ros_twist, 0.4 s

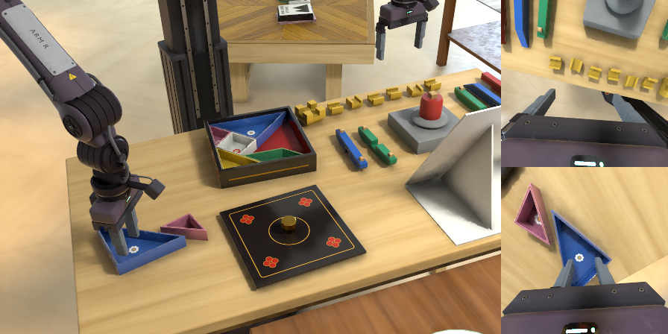R 445 -362 821, 0 0 -100, 76 -66 0, 40. L 204 449 904, 0 0 -100, 0 -100 0, 110. Base. Camera 1267 -450 1557, -74 32 -60, 44 90 -7

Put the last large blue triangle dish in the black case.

right_twist: {linear: {x: 0.001, y: 0.001, z: -0.027}, angular: {x: 0.00, y: 0.00, z: 0.00}}
right_gripper: {position: 0.040}
left_twist: {linear: {x: 0.000, y: 0.000, z: 0.000}, angular: {x: 0.00, y: 0.00, z: 0.00}}
left_gripper: {position: 0.110}
cmd_vel: {linear: {x: 0.000, y: 0.000}, angular: {z: 0.000}}
